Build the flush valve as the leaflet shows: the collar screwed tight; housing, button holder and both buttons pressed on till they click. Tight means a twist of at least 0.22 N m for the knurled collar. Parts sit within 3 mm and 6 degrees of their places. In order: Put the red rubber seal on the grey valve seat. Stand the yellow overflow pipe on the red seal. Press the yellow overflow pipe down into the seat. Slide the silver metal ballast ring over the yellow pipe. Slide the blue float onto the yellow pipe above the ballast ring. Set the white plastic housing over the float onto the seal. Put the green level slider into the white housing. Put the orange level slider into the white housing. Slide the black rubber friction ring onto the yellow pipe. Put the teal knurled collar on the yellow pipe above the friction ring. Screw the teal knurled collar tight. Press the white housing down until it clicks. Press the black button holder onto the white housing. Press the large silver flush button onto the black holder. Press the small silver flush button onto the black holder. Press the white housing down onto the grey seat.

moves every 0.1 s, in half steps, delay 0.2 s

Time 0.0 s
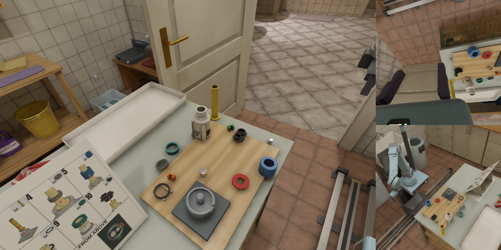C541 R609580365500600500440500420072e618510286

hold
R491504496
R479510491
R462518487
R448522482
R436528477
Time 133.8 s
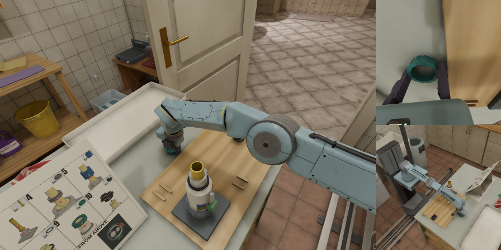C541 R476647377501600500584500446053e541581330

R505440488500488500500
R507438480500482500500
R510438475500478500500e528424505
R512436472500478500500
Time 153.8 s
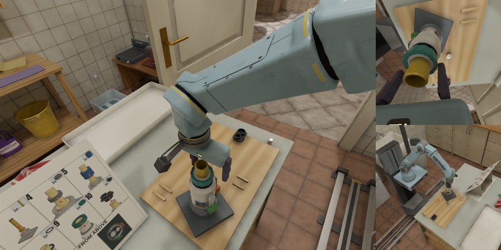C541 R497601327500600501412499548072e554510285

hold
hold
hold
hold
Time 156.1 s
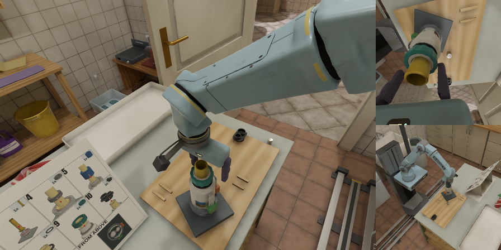C541 R496600327500600501418499557072e554509284

R500490500
hold
hold
R500500500
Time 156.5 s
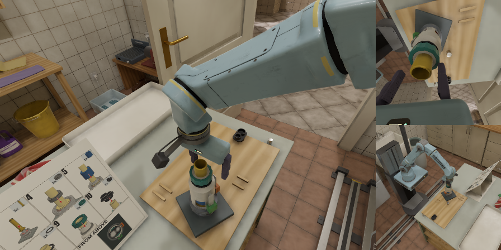C541 R496597327500600501418499557072e555508284

hold
R500500500500494500500
R500500500500464500500
R500500500500432500500
R500500500500418500500
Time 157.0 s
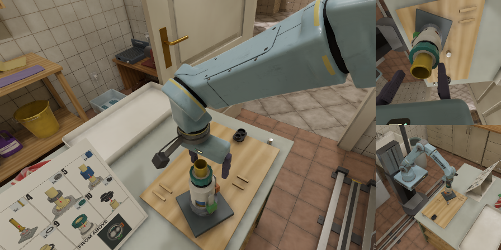C541 R496597327500600501415499552072e555508284

R500500500500416500500
R500500500500414500500
R500498500500416500500
R500500500500534500500
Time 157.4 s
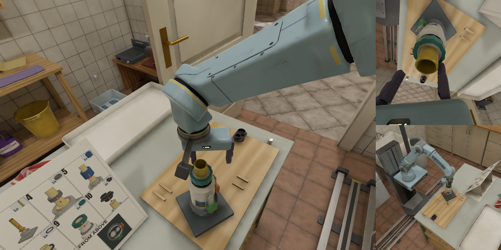C541 R496597327499600501400499501072e558508289

hold
hold
hold
hold
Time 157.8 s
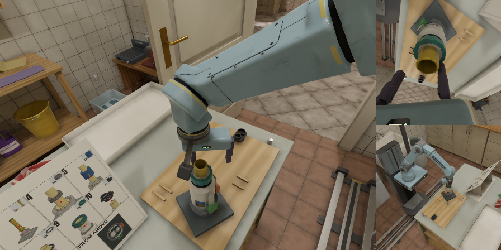C541 R496597327499600501400499499072e558508289

R500500498500502500500
R500500498500506500500
R500498500500508500500
R500498500500508500500
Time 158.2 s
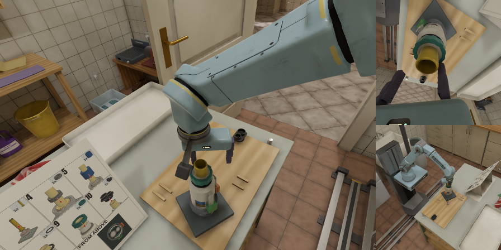C541 R496597327499600501400499501072e558508289

R500500500500508500500
R500502500500508500500
R500502502500508500500
R500500502500508500500
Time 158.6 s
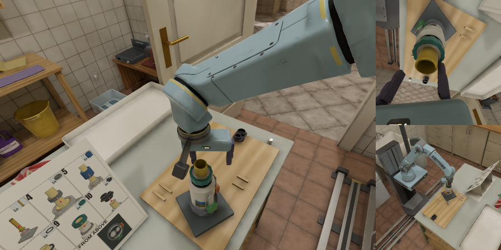C541 R496597327499600501400499508072e558508288

R500500500500508500500
hold
R500502498500502500500
hold
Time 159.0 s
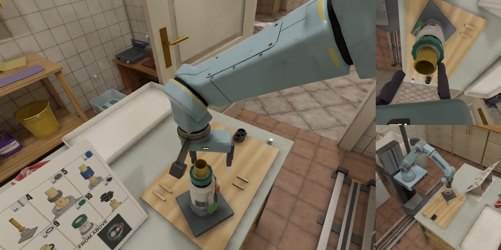C541 R496597327499600501401499513072e557508288

R500500500
R500500500
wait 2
R500496500
R500490502
R500488502
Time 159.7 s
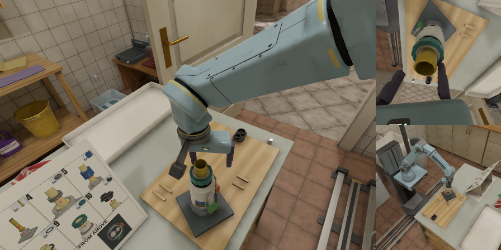C541 R496597327499600501401499514072e557508288

R500488500
R500488500
R500488500
hold
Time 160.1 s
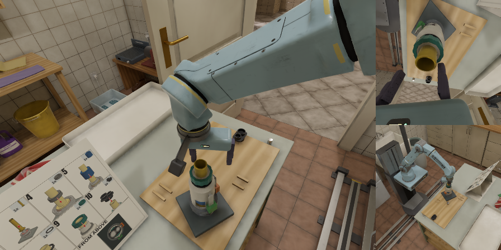C541 R496595327499600501401499514072e558507287

hold
hold
R500500500500482500500
R500500500500448500500
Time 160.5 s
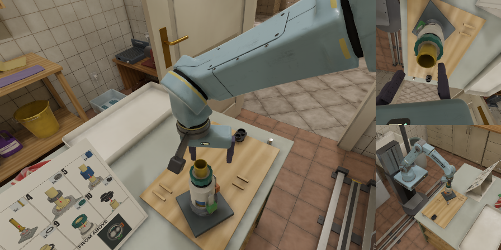C541 R496593327499600501401499514072e559507287

R500500502500426500500
R500500500500420500500
R500500498500416500500
R500500500500416500500
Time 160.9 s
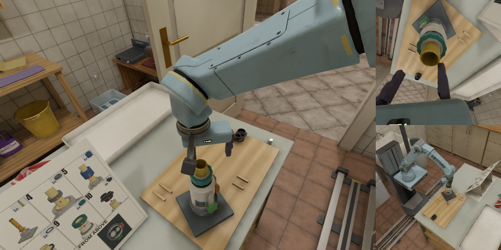C541 R496594327499600501402499481072e560507290

R500500502500418500500
R500500500500420500500
R500500498500418500500
R500500500500432500500
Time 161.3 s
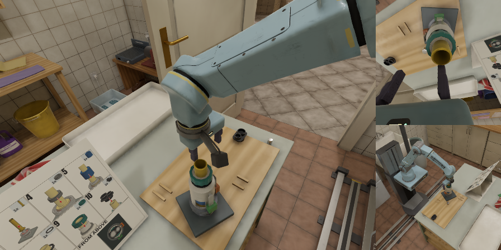C541 R496593327499600500432499427072e562507294

R500500500500468500500
R500500500500492500500
hold
hold
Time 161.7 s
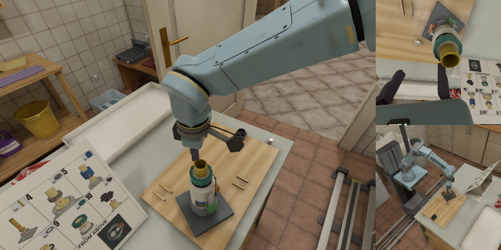C541 R496593327499600499472499404072e564507298

hold
R500502500
R500506500
R500510500
R500512500
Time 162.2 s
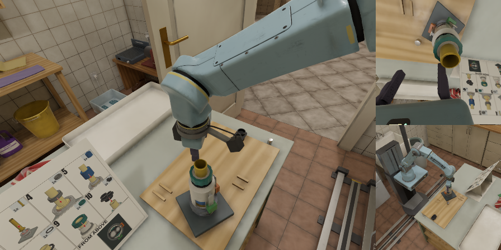C541 R496594327499600499472499404072e564507298

R502510500
R502510500
R500510500
R498510500
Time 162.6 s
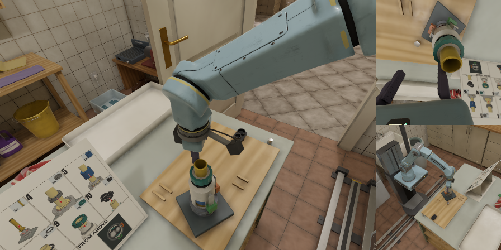C541 R497596327499600499472499404072e563508298

R500512498
R500518498
R498500500
hold
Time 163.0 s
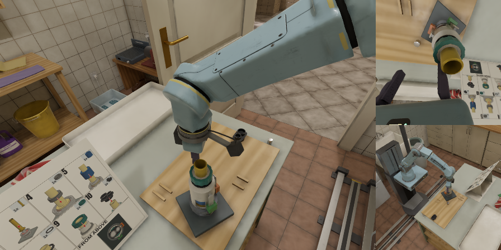C541 R497597327499600499472499404072e563508298

hold
hold
hold
hold
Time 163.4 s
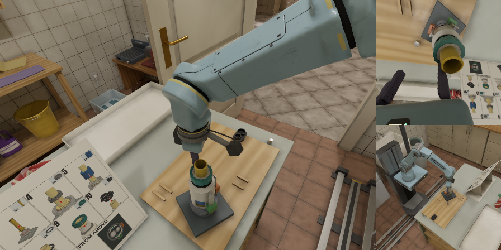C541 R496597327499600499472499404072e563508298

R501502498500500500460
R500502498500500500460
R500500500500500500460
R500500500500500500460
R500500500500500500460
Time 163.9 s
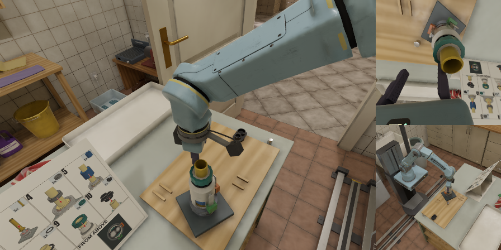C541 R496597327499600499472499404063e563508298

R500500500500500500471
hold
hold
hold
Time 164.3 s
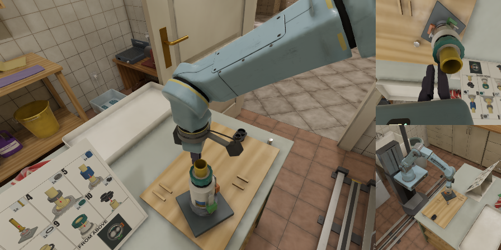C541 R496597327499600499472499404001e563508298

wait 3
R500500500500500500540
R500500500500500500540
R500500500500500500540
R500500500500500500540
R500500500500500500540
R500500500500500500540
R500500500500500500540
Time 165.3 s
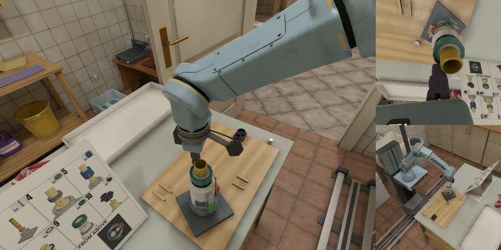C541 R496597327499600499472499404000e563508298

R500500500500500500540
R500500500500500500540
R500500500500500500530
hold
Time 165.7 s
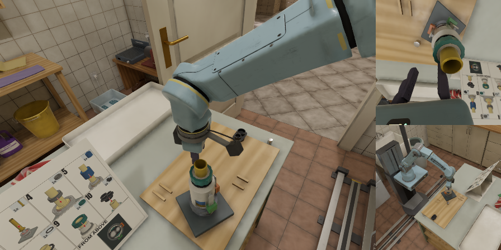C541 R496597327499600499472499404042e563508298

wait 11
R500502500
hold
R500504500
hold
R500506498
hold
R500500500
hold
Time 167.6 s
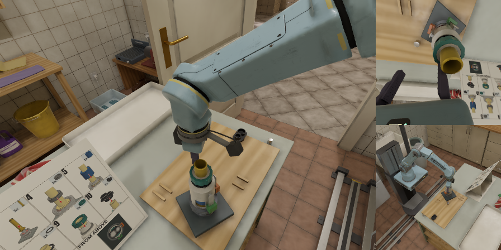C541 R496597327499600499472499404072e563508298

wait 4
R500500500500500500460
R500500500500500500460
R500500500500500500460
R500500500500500500460
R500500500500500500460
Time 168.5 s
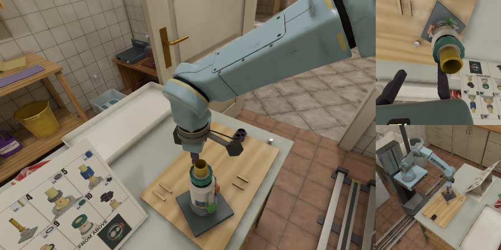C541 R496597327499600499472499404063e563508298

R500500500500500500464
hold
hold
hold
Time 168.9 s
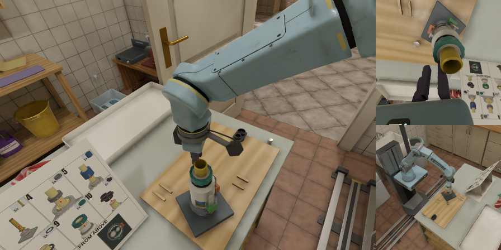C541 R496597327499600499472499404008e563508298

hold
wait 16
R496500501500500500540
R492498502500500500540
R493496504500500500540
